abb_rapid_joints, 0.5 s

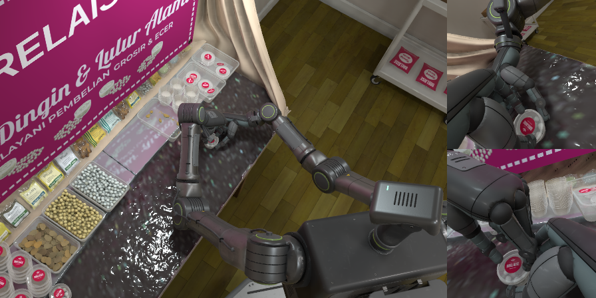R joints 53 -12 40 53 -62 -9, 697 218 769, -45 63 -64, 82 57 -1, 27, tips 18 25 148, 18 87 149, 8 52 81, -12 49 72, -26 48 65. L joints 36 19 87 50 -96 -42, 693 224 801, 0 0 -100, -46 89 0, 23, tips 18 -27 148, 18 -84 149, 8 -52 80, -12 -49 72, -25 -48 65. Torso joints 658. Camera -241 645 2327, 48 -25 -84, -22 -96 16
T_ROB_R: MoveAbsJ [52.9,-12.3,39.9,53.2,-62.4,-8.7], vmax, fine, tool0;
T_ROB_R: g_MoveTo 26.6;
T_ROB_R: Set_thumb [17.9,25.0,147.8];
T_ROB_R: Set_index [17.7,86.8,148.9];
T_ROB_R: Set_middle [7.6,52.0,81.3];
T_ROB_R: Set_ring [-11.7,48.8,72.5];
T_ROB_R: Set_little [-25.5,47.6,65.4];
T_ROB_L: MoveAbsJ [36.5,19.1,87.1,50.4,-96.0,-42.5], vmax, fine, tool0;
T_ROB_L: g_MoveTo 23.2;
T_ROB_L: Set_thumb [18.1,-26.7,148.0];
T_ROB_L: Set_index [18.2,-83.6,149.4];
T_ROB_L: Set_middle [7.7,-51.9,80.0];
T_ROB_L: Set_ring [-11.7,-49.2,71.7];
T_ROB_L: Set_little [-25.3,-47.8,64.9];
Set_torso [658.4];

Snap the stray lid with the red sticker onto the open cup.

T_ROB_R: g_MoveTo 11.8;
T_ROB_R: Set_thumb [18.1,27.6,147.3];
T_ROB_R: Set_index [18.1,84.0,148.4];
T_ROB_R: Set_middle [7.6,51.9,81.4];
T_ROB_R: Set_ring [-11.8,49.0,72.3];
T_ROB_R: Set_little [-24.9,47.6,65.5];
T_ROB_L: MoveAbsJ [36.2,18.8,86.6,50.1,-95.5,-43.0], vmax, fine, tool0;
T_ROB_L: g_MoveTo 8.7;
T_ROB_L: Set_thumb [18.1,-31.9,147.1];
T_ROB_L: Set_index [18.8,-78.6,148.5];
T_ROB_L: Set_middle [7.7,-51.9,80.1];
T_ROB_L: Set_ring [-11.8,-49.2,71.0];
T_ROB_L: Set_little [-24.9,-48.0,64.4];
